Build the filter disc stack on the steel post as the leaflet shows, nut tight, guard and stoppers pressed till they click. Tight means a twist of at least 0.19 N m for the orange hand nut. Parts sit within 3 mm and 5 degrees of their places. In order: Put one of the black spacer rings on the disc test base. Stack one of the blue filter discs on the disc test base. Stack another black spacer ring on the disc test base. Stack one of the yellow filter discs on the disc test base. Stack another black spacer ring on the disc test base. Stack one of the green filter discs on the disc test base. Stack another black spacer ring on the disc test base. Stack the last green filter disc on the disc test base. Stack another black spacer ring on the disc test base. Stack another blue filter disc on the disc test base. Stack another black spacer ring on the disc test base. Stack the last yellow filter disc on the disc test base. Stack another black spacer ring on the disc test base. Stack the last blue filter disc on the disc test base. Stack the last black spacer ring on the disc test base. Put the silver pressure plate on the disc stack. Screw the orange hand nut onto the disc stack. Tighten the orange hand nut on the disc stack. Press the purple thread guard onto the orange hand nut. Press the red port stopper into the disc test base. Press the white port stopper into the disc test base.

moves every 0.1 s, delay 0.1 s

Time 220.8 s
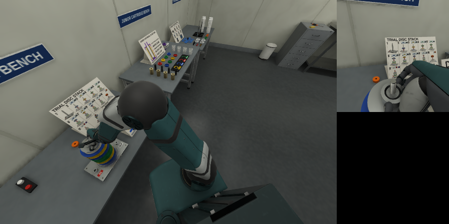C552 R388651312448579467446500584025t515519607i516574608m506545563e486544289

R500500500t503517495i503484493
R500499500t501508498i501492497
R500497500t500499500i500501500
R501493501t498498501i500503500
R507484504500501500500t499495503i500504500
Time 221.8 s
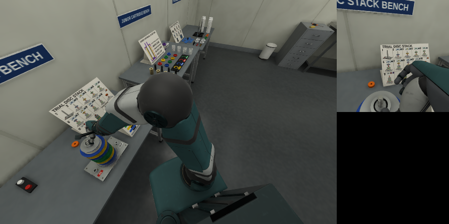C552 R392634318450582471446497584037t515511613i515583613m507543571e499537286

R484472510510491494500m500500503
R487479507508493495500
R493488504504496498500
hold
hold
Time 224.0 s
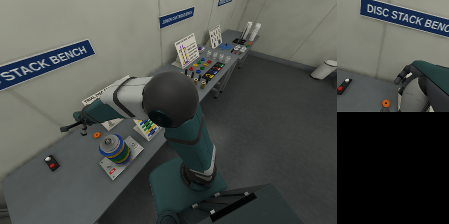C552 R388625321458588476438492578036t515511613i515582613m506543574e500537286

hold
R494512505504496498500
R486526511509492495500
R480536515511489493500
R479538515512488493500
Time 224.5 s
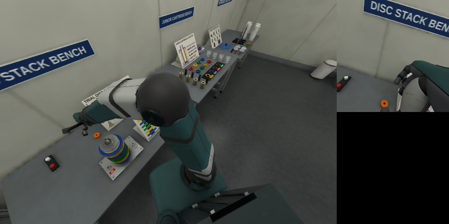C552 R384632324464591480431489572036t515511613i515582613m506543574e492541290

R481539515513488493500
R481539515513487493500
R480539516513487493500
R480539516512487493500
R480540515512487493500
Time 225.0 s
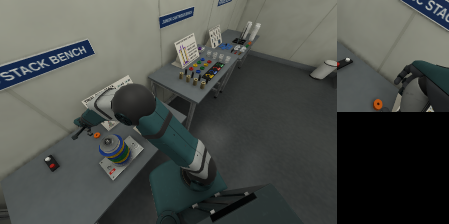C552 R374653332480598496415485551036t515511613i515582613m506543574e474555297

R480540515512487493500
R480539515512486493500
R481539515512486493500
R481539515512486494500
R481540515512486494500
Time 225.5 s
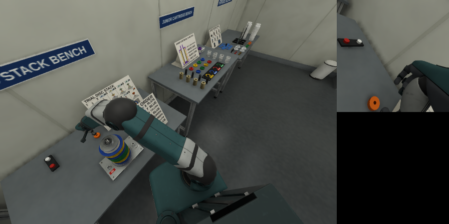C552 R364674341493599514404490525036t515511613i515582613m506543574e461574303

R481540515512486494500
R482539515511486494500
R484534513510488495500
R487527510508490496500
R492514505505494498500
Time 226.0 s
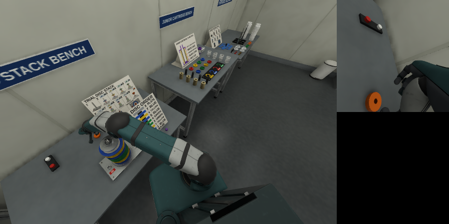C552 R355692348499595530400498502036t515511613i515582613m506543574e454593307

R497505502
hold
hold
Ri500501501
Rt501495506i499506507
Rt503488510i499515511
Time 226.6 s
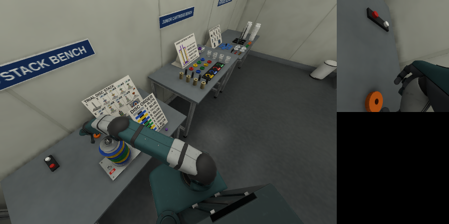C552 R353696350499594534400500497037t515511613i515583614m506543574e452599307

Rt500481510i500519508
Rt498483504i501515502
Rt501489500
Rt500495499
hold
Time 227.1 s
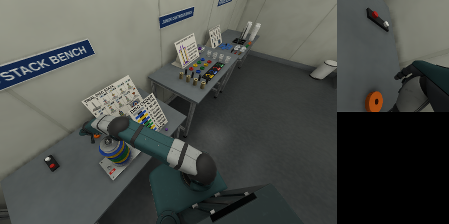C552 R353696350499594534400500497069t516490623i515605624m506543574e452599307

hold
hold
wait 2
R500507503500501500500t500505502i500492502
R500515506t500511502i500485502
R500520508500501500500t499511501i500484501
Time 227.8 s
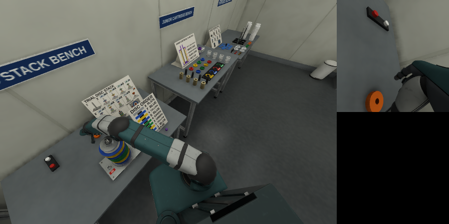C552 R353699351499594534400500498062t516493624i515597625m506543574e452602308

R499521508500501500500t499512500i500488500
R500523506t500510500i500496500
R500522505t500501500i500497500
R500514503t500505500i500492500m500500499
Rt500501500i500498500m500500501
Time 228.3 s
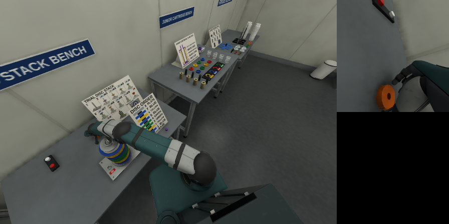C552 R353709354500594534400500499044t515504625i515584625m506543574e452613309

Rt500508500i500495500m500500499
Rt500503500i500501500m500500501
Rt500503500i500501500
Ri500496500m500501500
Rt501506500i501490500m500500498
Rt501511499i501486498m500500497
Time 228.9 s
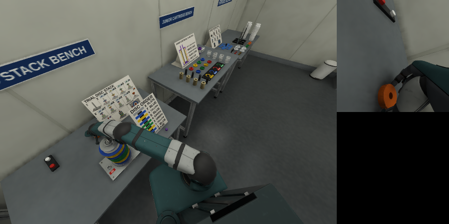C552 R353709354500594534400500499036t515510625i515580625m506544574e451613309

Rt501514499i501486498m500500497
R501498500t501513498i501488498m500500497
R501490499t500512498i501489498m500500497
R501479499t500513498i501488498m500500497
R506467495i501487497m500500497
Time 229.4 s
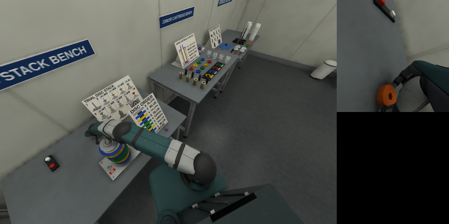C552 R353706354499594534400500499025t516517624i516571625m507544569e452609309

R511462492m500500497
R512465490m500500497
R511472492
R507484495m500501498
hold
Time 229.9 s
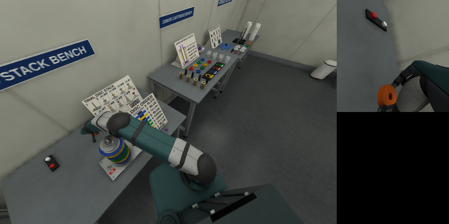C552 R358690350499594534400499498025t516517624i515571625m507544565e455590307

hold
hold
hold
R506485495500499500500
R512470490
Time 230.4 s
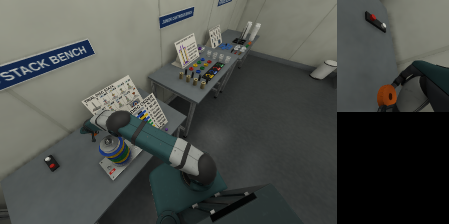C552 R359690349499594534400500498025t516517624i515571625m507545564e456587307

R518458485500499500500
R522457483
R524457482500499499500
R526458481500499499500
R529459480500499499500
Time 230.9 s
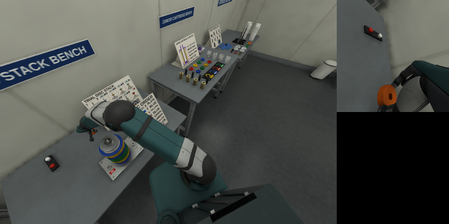C552 R369669341498594534400499496025t516517624i515571625m507545564e467564300

R531461478500499499500
R533464477500498499500
R534466477
R535467478499499499500
R535466478499499499500
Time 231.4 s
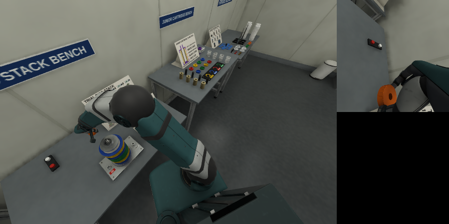C552 R385649330497594534400499493025t516517624i515571625m507545564e485545292

R535465479500498499500t499512498m500500499
R536466479
R539471479500499499500
R541476479499499499500
R537486481500499499500
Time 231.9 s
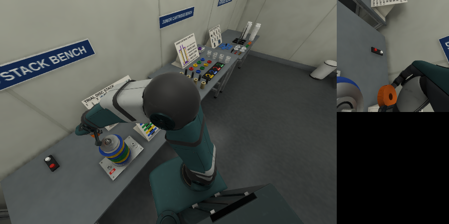C552 R405633319496594534400499490025t514517624i515571625m507545563e508534282

R531493485
R518498491
hold
R500500500500500499500
hold
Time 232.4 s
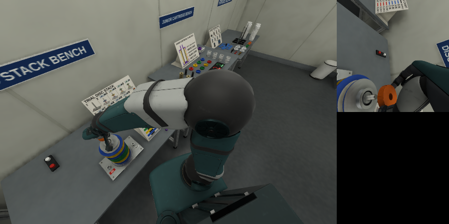C552 R415630313496594534401500489025t514517624i515571625m507545563e516532279

R500502500
R500510499
R499519498500500500500
R499521499
R500516499
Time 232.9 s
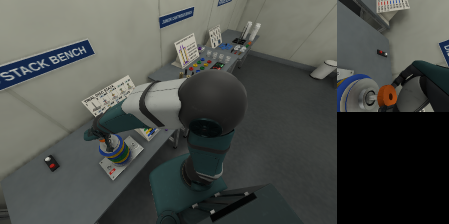C552 R415636313496594534401500489025t514517624i515571625m507545563e512533280

R500507500
R501502500
hold
hold
R500508500t501516497i502483496
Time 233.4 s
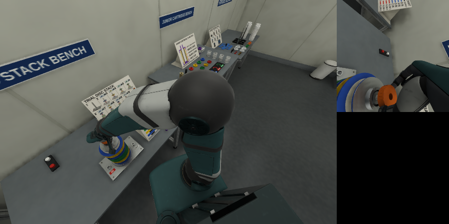C552 R415639313496594534401500489025t514517624i515571625m507545563e511533281

R500515500t502527493i504473491m500500501
R499512501497504500500t503535490i505466487
R499505501493508500500
R500501501490512500500t504537488i504466486m500500499
R500501501489514499500
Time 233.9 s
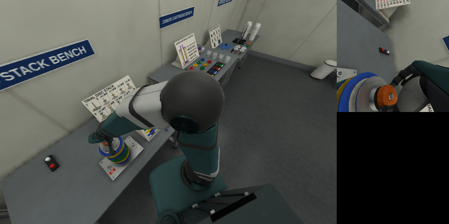C552 R414642313498596528400499496024t512517624i520569625m507545564e508534282

R500501502489514500500t508537488
R501501503489515500500
R501501502489515501500
R501501502489515502500
R501501502491514502500t509537488
